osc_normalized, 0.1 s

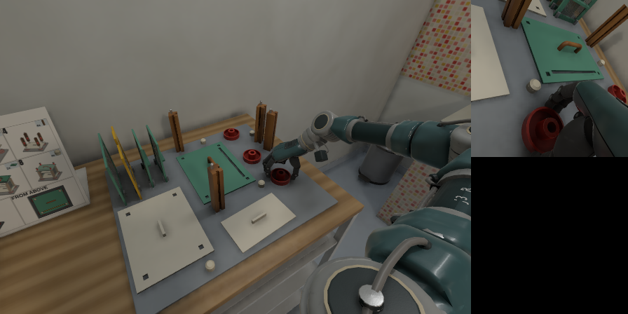R 371 -550 28, 0 0 -100, 86 51 0, 64, tips 15 8 124, 23 86 126, 6 87 125, -10 40 66, -21 39 59. Base. Head -46 40. Camera 110 -67 560, 53 -54 -65, -72 -70 0

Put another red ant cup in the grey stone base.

[0.000, 0.000, 0.056, 0.000, 0.000, 0.000, 0.04, 0.007, 0.051, -0.012, -0.006, -0.029, 0.000, 0.000, -0.021, -0.007, 0.000, 0.000, 0.000, 0.000, 0.000, 0.000, 0.000, 0.000, 0.000, 0.000, 0.000]
